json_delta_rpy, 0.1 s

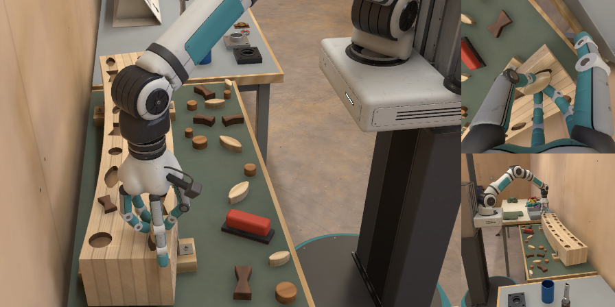R 595 390 185, -1 0 -100, 98 -22 -1, 21, tips 0 -20 146, 89 -29 145, 10 14 146, -10 14 146, -89 -29 145. Base. Camera 580 1144 826, -13 -82 -56, -99 15 0

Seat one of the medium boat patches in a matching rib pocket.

{"arm": {"position": {"x": 0.3, "y": 0.2, "z": -1.0}, "grip": 0.04, "middle": {"middle_x": 1.2, "middle_y": -1.1, "middle_z": 0.0}, "ring": {"ring_x": -1.2, "ring_y": -1.1, "ring_z": 0.0}}}
